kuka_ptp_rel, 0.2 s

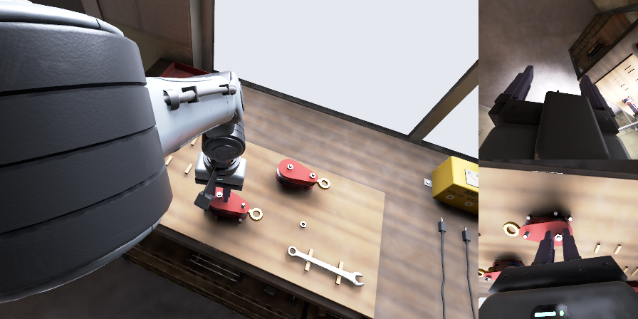R joints 28 118 -67 107 -49 14 101, 204 -650 79, 0 0 -100, 19 98 0, 20. L joints 129 -3 -115 66 -84 46 153, 527 -7 349, 0 0 -100, 0 -100 0, 94. Torso joints 547. Camera -86 -631 632, 57 -10 -82, -5 -99 9

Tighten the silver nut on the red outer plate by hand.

R: PTP_REL {A1 -3.73, A2 1.18, A3 1.02, A4 0.36, A5 3.41, A6 1.18, A7 -24.58}
